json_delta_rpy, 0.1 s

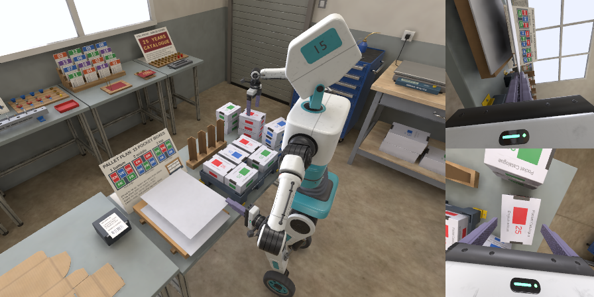R 514 -433 207, 0 0 -100, -3 -100 0, 123. L 313 280 110, 98 -20 -1, 1 0 100, 2. Base. Camera -64 998 1122, 38 -67 -64, -87 -50 0

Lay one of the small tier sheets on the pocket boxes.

{"left": {"position": {"x": -11.4, "y": -0.8, "z": 17.7}, "rotation": {"roll": 0.1, "pitch": -0.1, "yaw": -2.2}, "grip": 0.00}}
